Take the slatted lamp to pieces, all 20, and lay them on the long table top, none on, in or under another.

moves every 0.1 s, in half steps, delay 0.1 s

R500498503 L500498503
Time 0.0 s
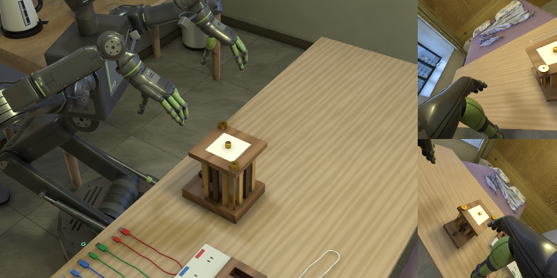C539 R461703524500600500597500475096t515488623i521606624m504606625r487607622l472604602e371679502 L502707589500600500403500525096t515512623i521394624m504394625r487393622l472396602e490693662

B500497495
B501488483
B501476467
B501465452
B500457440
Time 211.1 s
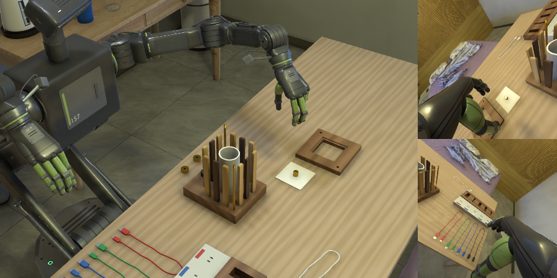C539 R403703468500600500580500440096t515488623i521606624m504606625r487607622l472604602e311680482 L546730556500600500449500586069t515495624i524411625m507411625r490460566l479461559e496707638

L436450455500522500500t500502500i500498500m500498500e500474474
L433450454500522500500t500502500
L434456456501522502500t500502500
L435468451499522503500
L435480447498520501500
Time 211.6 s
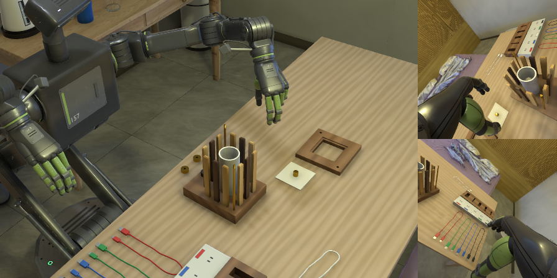C539 R403703468500600500580500440096t515488623i521606624m504606625r487607622l472604602e311679482 L528718543500600501468499595073t515497624i524409625m507409625r490460566l479461559e496702630

L433490443500516500500
L433498441500516500500e497490462
L433506441500516500500
L437512446498514501500
L448528457498510501500
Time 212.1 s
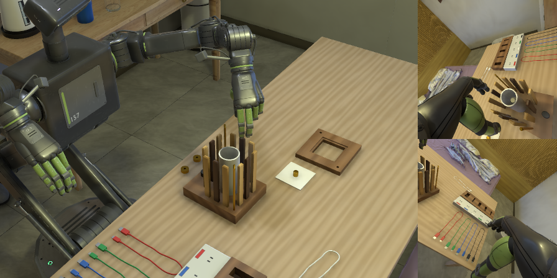C539 R403703468500600500580500440096t515488623i521606624m504606625r487607622l472604602e311679482 L510717527500600501483499599073t515498624i524409625m507409625r490460566l479461559e496699620

L464540470500508500500
L481548484
L494542496
L501526502
hold
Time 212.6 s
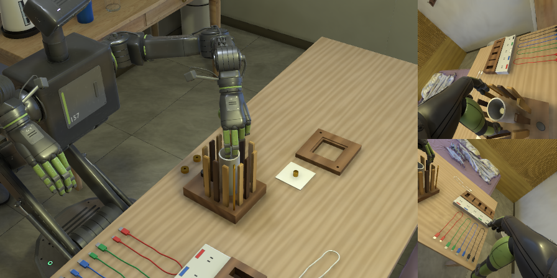C539 R403703468500600500580500440096t515488623i521606624m504606625r487607622l472604602e310679482 L504728521500600501488499599073t515498624i524409625m507409625r490460566l479461559e496705615

L500498504
hold
L499498503
L499508503
L500518504t500498500i500501500m500501500
L502524504t500499500e502508510
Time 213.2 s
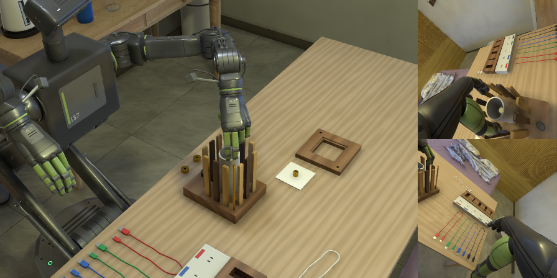C539 R403703468500600500580500440096t515488623i521606624m504606625r487607622l472604602e310679482 L504730521500600500488500599073t515497624i524409625m507409625r490460566l479461559e496706616

L502526504t500499500
L499524503t500499500i500501500m500501500
L499520503t500498500
L499512503t500499500i500501500m500501500
L500508504
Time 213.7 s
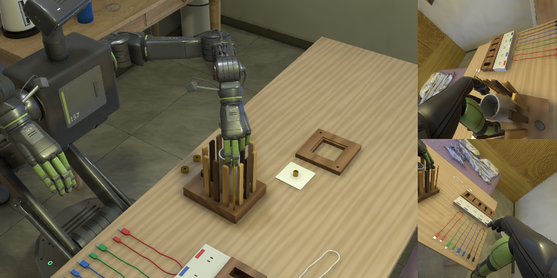C539 R403703468500600500580500440096t515488623i521606624m504606625r487607622l472604602e310679482 L504736521500600501488499599070t515496624i524410625m507410625r490460566l479461559e497708618

L500504504
hold
hold
Lt500495500i500505500m500505500
hold
Lt500495500i500505500m500505500
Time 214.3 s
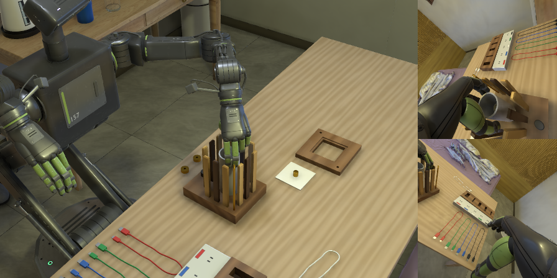C539 R403703468500600500580500440096t515488623i521606624m504606625r487607622l472604602e310679482 L504737522500600501488499599065t515493624i524414625m507413625r490460566l479461559e497709618

Lt500495500i500505500m500505500
Lt500495500i500505500m500505500
Lt500496500i500505500m500505500
Lt500501500i500505500m500501500
Lt500494500i500502500m500502500r500500499
Lt501487499i499504500m500505499r500500497l500499498
Lt501480497i499506499m500508498l501500497
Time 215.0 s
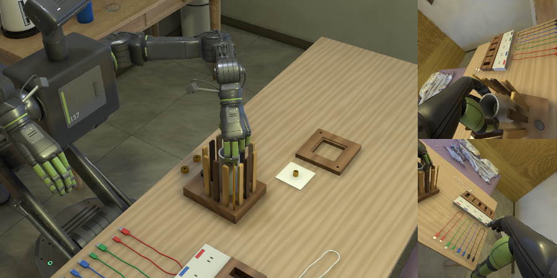C539 R403703468500600500580500440096t515488623i521606624m504606625r487607622l472604602e310679482 L504737522500600500488500599054t515489624i524421625m507420625r490460566l479461559e497709618

Lt501483498i499508499r500500497l501499497
Lt501482498i499510499m500510498r500500497l501499498
Lr500500497l500500498
Lr500500497l500500498
Lr500500497l500500498
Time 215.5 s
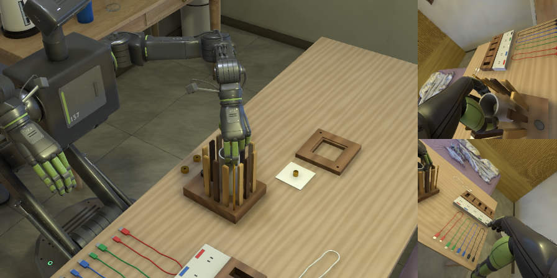C539 R403703468500600500580500440096t515488623i521606624m504606625r487607622l472604602e310679482 L504737522500600501488499599051t515486625i523421625m507420625r490460561l479460555e497709618

hold
L501498502r500499498l500499498
L501500502
hold
Lt500482497r499499498l500499499
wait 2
L502496504r500498499l500500499
L502494504
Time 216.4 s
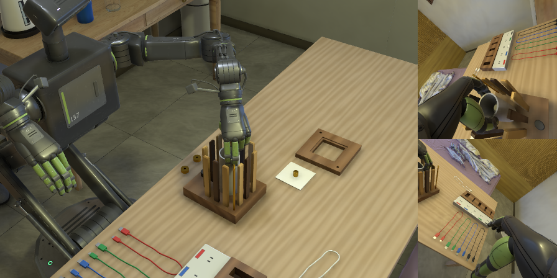C539 R403703468500600500580500440096t515488623i521606624m504606625r487607622l472604602e310679482 L504738522500600501488499599051t515486624i523421625m507420625r490458556l478458551e497709618

L501490502
L499484503
L499484503
L499484503
L499484503
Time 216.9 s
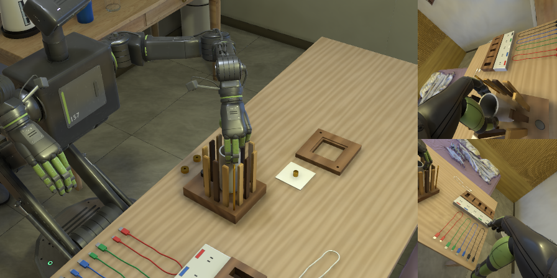C539 R403703468500600500580500440096t515488623i521606624m504606625r487607622l472604602e310679482 L504735522500600501488499599051t515486624i523421625m507420625r490457555l478458551e497708618

L499486503
L499490503
hold
hold
hold
L499486503
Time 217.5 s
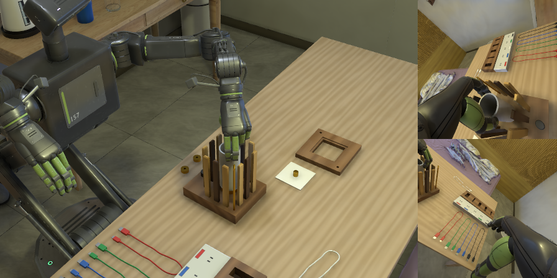C539 R403703468500600500580500440096t515488623i521606624m504606625r487607622l472604602e310679482 L504733522500600501488499599051t515486624i523421625m507420625r490457555l478458551e497707617

L501474502
L501460502
L499454503
L497446503
L499442503e492466490
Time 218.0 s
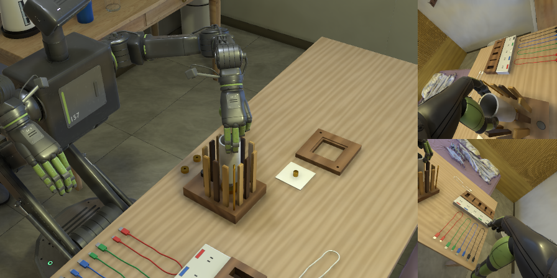C539 R403703468500600500580500440096t515488623i521606624m504606625r487607622l472604602e310679482 L504725522500600500488500599051t515486624i523421625m507420625r490457555l478458551e496704616

L499438503
L499438503
L499440503
L501442502
L501440502
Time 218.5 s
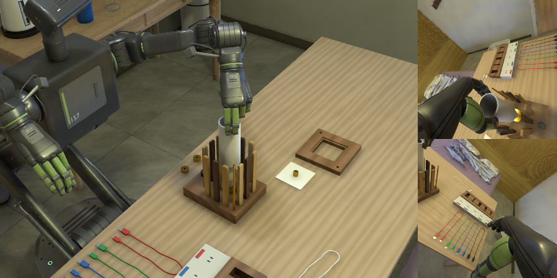C539 R403703468500600500580500440096t515488623i521606624m504606625r487607622l472604602e311679482 L504709522500600500488500599051t515486624i523421625m507420625r490457555l478458551e494695612

L499442503
L499448503
L499454503
L499464503
L499472503
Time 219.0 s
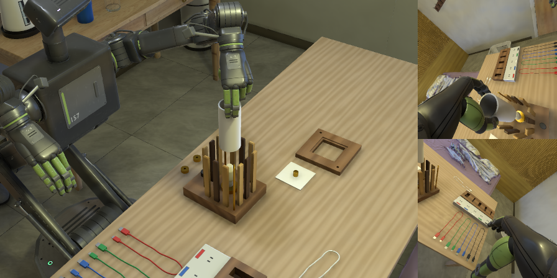C539 R403703468500600500580500440096t515488623i521606624m504606625r487607622l472604602e311679482 L504695521500600501488499599051t515486624i523421625m507420625r490457555l478458551e490688607

L500484504
hold
hold
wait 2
L484498498e497494503
L462498492
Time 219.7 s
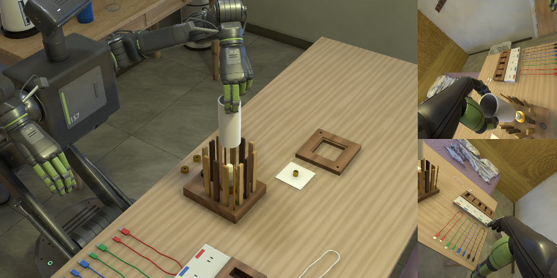C539 R403703468500600500580500440096t515488623i521606624m504606625r487607622l472604602e311679482 L504693522500600501488499599051t515486624i523421625m507420625r490457555l478458551e489686606

L440498486
L424496479
L419496477
L419498477
L422500478
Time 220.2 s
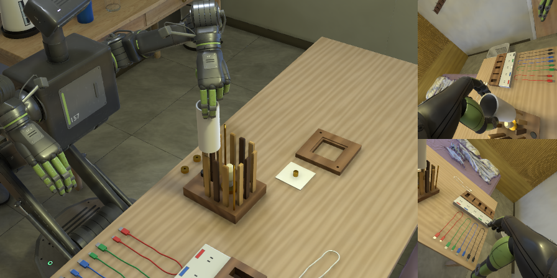C539 R403703468500600500580500440096t515488623i521606624m504606625r487607622l472604602e311679482 L488693516500600501488499599051t515486624i523421625m507420625r490457555l478458551e488684604

L421504476e487486479
L428514478
L431526481498502501500
L439542482
L445552482
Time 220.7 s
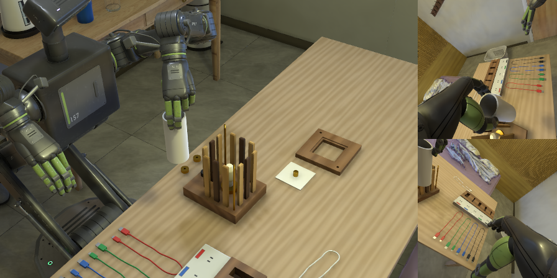C539 R403703468500600500580500440096t515488623i521606624m504606625r487607622l472604602e311679482 L468697510500600500488500599051t515486624i523421625m507420625r490457555l478458551e485682599

L453560485
L461562488e501518487
L468568491
L479572496
L488576498
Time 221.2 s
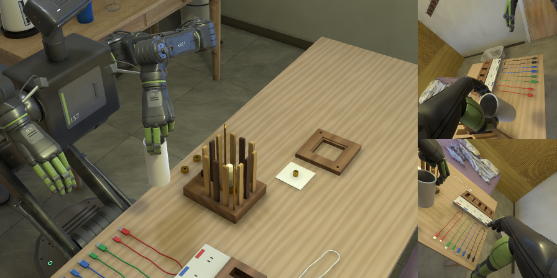C539 R403703468500600500580500440096t515488623i521606624m504606625r487607622l472604602e311679482 L456714505500600500489500599051t515486624i523421625m507420625r490457555l478458551e486688595

L498578501
L501580502e512536502
L501578502
L499562503
L500544504
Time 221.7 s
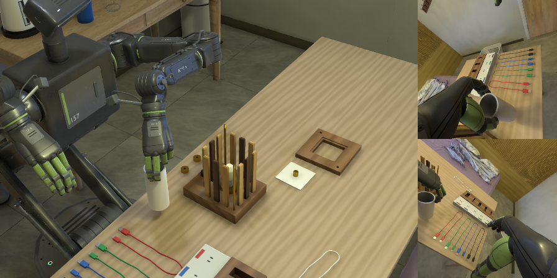C539 R403703468500600500580500440096t515488623i521606624m504606625r487607622l472604602e311679482 L454736504500600500489500599051t515486624i523421625m507420625r490457555l478458551e489698595

L500522504
L499504503t502482497i500509499m499509498
hold
L499498503
hold
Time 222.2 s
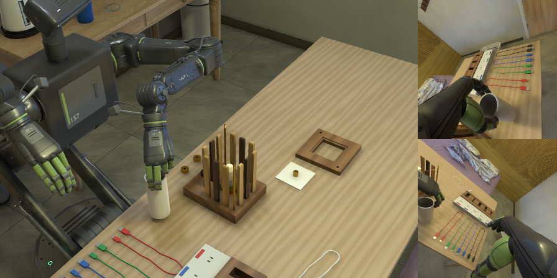C539 R403703468500600500580500440096t515488623i521606624m504606625r487607622l472604602e311679482 L454742505500600500489500599050t516486624i524421625m506420625r490457555l478458551e490702595

L501500502
L501504502
L501506502
L499508503
L500510504
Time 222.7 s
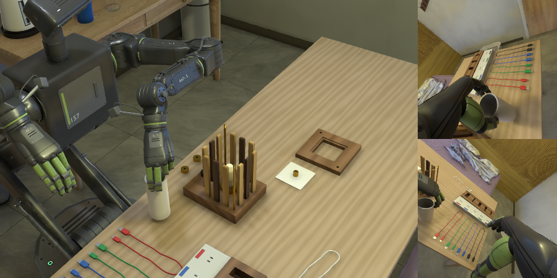C539 R403703468500600500580500440096t515488623i521606624m504606625r487607622l472604602e311679482 L454743504500600500489500599050t516486624i524421626m506420625r490457555l478458551e490703595

L500510504
L501508502
L501508502
L501508502t500482498
L499506503
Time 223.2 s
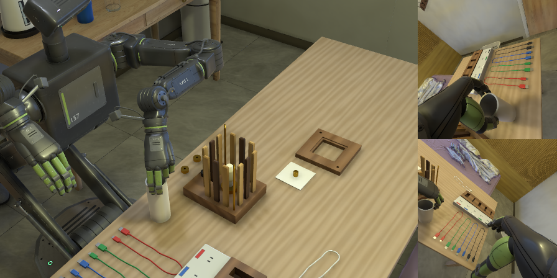C539 R403703468500600500580500440096t515488623i521606624m504606625r487607622l472604602e311679482 L454746505500600500489500599050t516486624i524421626m506420625r490457555l478458551e490704595

L499506503
L499498503
hold
L501498502
hold
hold
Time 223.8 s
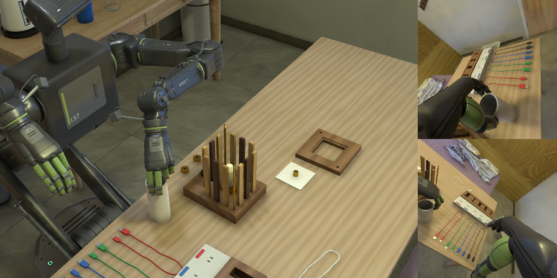C539 R403703468500600500580500440096t515488623i521606624m504606625r487607622l472604602e311679482 L454746505500600500489500599050t515486625i524421626m506420625r490457555l478458551e490705595

hold
Lt500490499i499505499m500505499
Lt500499500i500501500m500501500
Lt500502500i500498500m500498500
Lt500504500i500496500m500496500
Lt500508500i500491500m500491500r500501502l500501501
Lr500502504l500501504
Lt500504500m500496500r500504505l501502506
Li499499500r500502506l501500504
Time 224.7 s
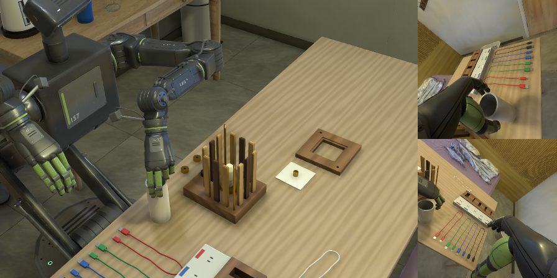C539 R403703468500600500580500440096t515488623i521606624m504606625r487607622l472604602e311679482 L454746505500600500489500599068t515495625i524412626m506411625r490458558l478459553e490705595

L499494503t500504500i499496500m500497500r500501503l500500502
L499488503r500500502l500500502
L499474503t500505500i500495500m501495500r500500502
L502454504r500499503
L502450504r500500502l500500501
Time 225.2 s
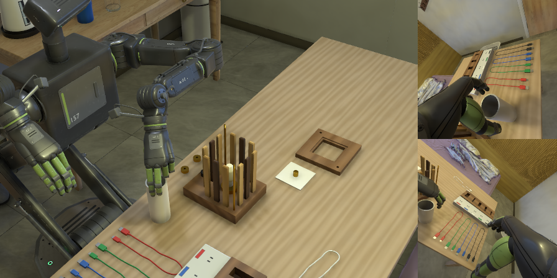C539 R403703468500600500580500440096t515488623i521606624m504606625r487607622l472604602e311679482 L454743505500600500489500599078t515500625i524407626m506407625r490460564l478460558e490703595

L500470504m500499500r500500502
Ll501500501
L501498502
hold
L502490504t500501500i500499500m500499500l500501501
L504470505501502497500
L510446509500506496500t500503500i500497500m500497500
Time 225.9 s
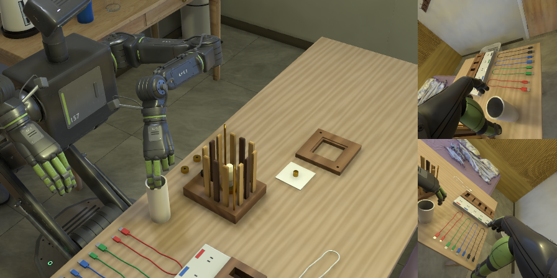C539 R403703468500600500580500440096t515488623i521606624m504606625r487607622l472604602e311679482 L454737505500600500489500599081t515501625i524406626m507405625r490460566l479460559e490700596

L513424512500510494500i500497500m500497500
L523418519501512491500t500504500i500496500m500496500
L533430523500514489500e498466522
L550448527500518489500t500503500i500497500m500497500
L568464533497522488500
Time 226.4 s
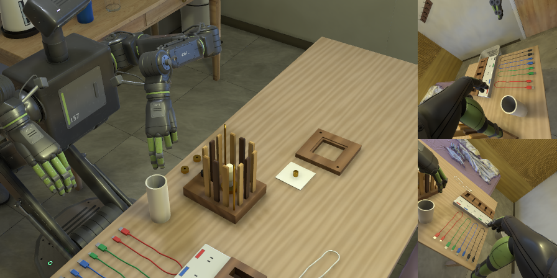C539 R403703468500600500580500440096t515488623i521606624m504606625r487607622l472604602e311679482 L460720508507600500498500600090t515506625i524400626m507401626r490460566l479461560e489692599

L580480536497524488500t500502500i500498500m500497500
L587488538497526488500
L589490539497526486500t500502500i500498500m500497500
L588490540497526486500
L586490540497526486500t500503499i500498499m500497500e511514537
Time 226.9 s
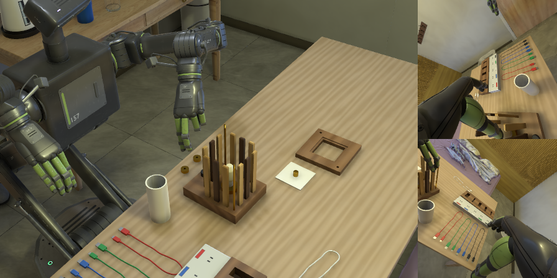C539 R403703468500600500580500440096t515488623i521606624m504606625r487607622l472604602e311679482 L481714517518598495520502598096t515509624i524397625m507397626r490460566l479461560e493696611

L585490539498526486500i500497499
L578490537497524488500i500496499m500498500
L560494530498518490500t500501500
L540494518499512492500t500501500
L516496508
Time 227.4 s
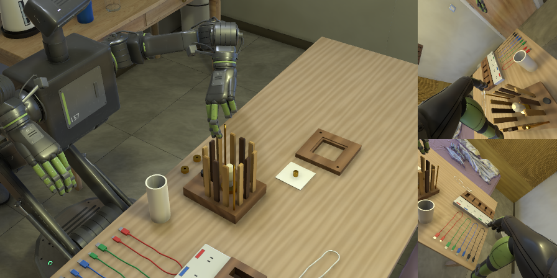C539 R403703468500600500580500440096t515488623i521606624m504606625r487607622l472604602e311679482 L503712526527596487542501591096t515512623i524395625m507394626r490460566l479461560e496700619

L503498503500502500500
hold
L499498503
hold
Li499500500m499505500
Li496500500m498526496
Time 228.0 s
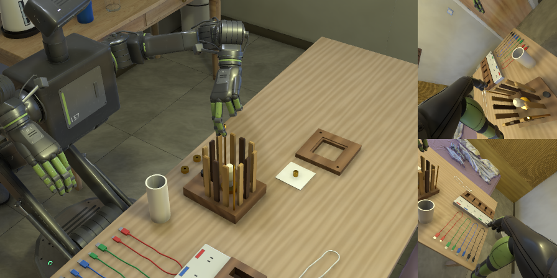C539 R403703468500600500580500440096t515488623i521606624m504606625r487607622l472604602e311679482 L505711527528595486544500590096t515512623i524394624m507394626r490460566l479461560e496700619

Li493500500m498551478
Li493500499m500553455
Lm502533459
Li498500500
hold
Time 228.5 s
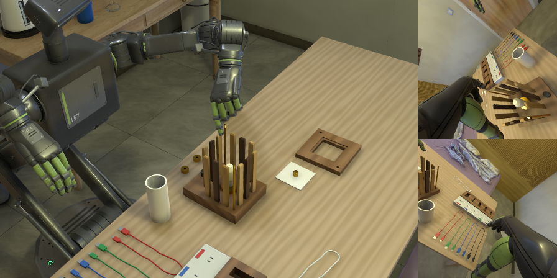C539 R403703468500600500580500440096t515488623i521606624m504606625r487607622l472604602e311679482 L505711527528595486544500590072t515512623i516394623m506455582r490460566l479461560e496700619

Lm500501494
Lt500496501i499505501m500500495
L508504503498504496500t500495501i500504501
L519510505498508494500t500492501i500508501
L536516509494514492500t500490501i500509501
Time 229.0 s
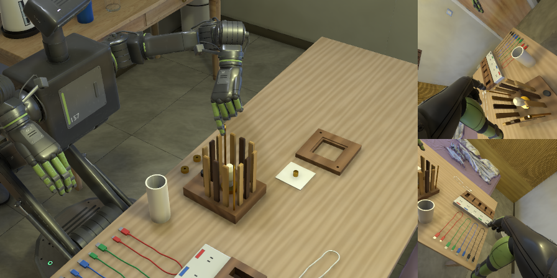C539 R403703468500600500580500440096t515488623i521606624m504606625r487607622l472604602e311679482 L506712527529595485546500589065t515508624i515399625m506456574r490460566l479461560e496700619

L545520510492520490500t500494501i500507501m500500499r500500499l500500499
L545526510491522489500t500497500i500503500m499500500r500499500l501500500
L538530508493520488500t500490500i500511500m500500501r500499500
L529536508496514491500m500500501r500500501e503520512
L518542506t500490500i500511500
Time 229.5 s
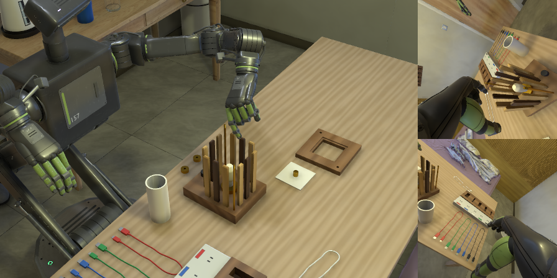C539 R403703468500600500580500440096t515488623i521606624m504606625r487607622l472604602e311679482 L517719528534590474560500580046t515496625i515413626m506456575r490459566l479461560e497707621

L508538503t500491500i500511500
L502528504t500491500i500511500
L499514503t500491500i500512500r500500499
L499504503t500491500i500506500
Lt500490500i500506500
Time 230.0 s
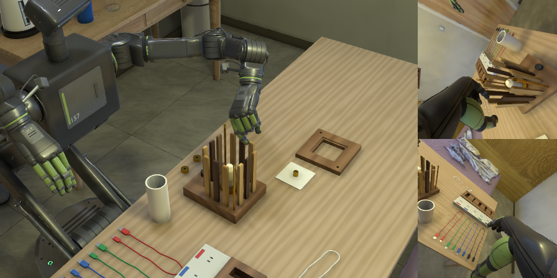C539 R403703468500600500580500440096t515488623i521606624m504606625r487607622l472604602e311679482 L519727529534590474562500579024t515482625i515430626m506456575r490460566l479461560e497711623

Lt500498499i500506499m500500499
Lt501493498i501512497m500500497r500500498l500500498
L499502503t500496499i500504499m500500499r499500500l499500500
L496510502t501490498i501506498m500500499r500500499l500500499
L494518502t499502500i499496501m500500502r500500501l500500501
